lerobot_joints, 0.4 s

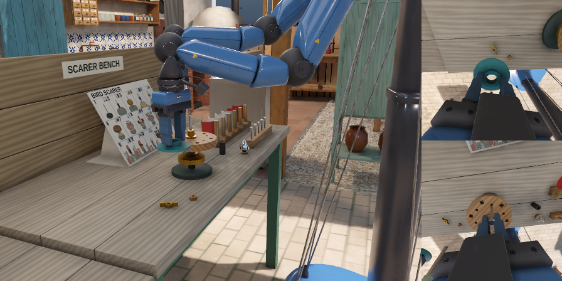R joints -27 44 50 0 -94 35, 613 53 228, 0 0 -100, -14 -99 0, 14. L joints 19 20 86 0 -106 -44, 530 370 205, 0 0 -100, -42 -91 0, 40. Torso joints 839. Base. Camera 241 1270 464, 20 -94 -27, -98 -20 -2
{"right_j1.pos": -26.8, "right_j2.pos": 43.7, "right_j3.pos": 50.5, "right_j4.pos": 0.0, "right_j5.pos": -94.3, "right_j6.pos": 35.0, "right_grip.pos": 15, "left_j1.pos": 18.9, "left_j2.pos": 20.2, "left_j3.pos": 86.1, "left_j4.pos": 0.1, "left_j5.pos": -106.3, "left_j6.pos": -44.0, "left_grip.pos": 42, "t1.pos": 838.7, "forward.pos": 0.0, "left.pos": 0.0, "turn_left.pos": 0.0}

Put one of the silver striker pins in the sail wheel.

{"right_j1.pos": -26.8, "right_j2.pos": 43.7, "right_j3.pos": 49.1, "right_j4.pos": 0.0, "right_j5.pos": -92.7, "right_j6.pos": 35.0, "right_grip.pos": 7, "left_j1.pos": 18.9, "left_j2.pos": 20.2, "left_j3.pos": 86.1, "left_j4.pos": 0.1, "left_j5.pos": -106.4, "left_j6.pos": -44.0, "left_grip.pos": 31, "t1.pos": 838.7, "forward.pos": -0.1, "left.pos": -0.2, "turn_left.pos": 0.0}
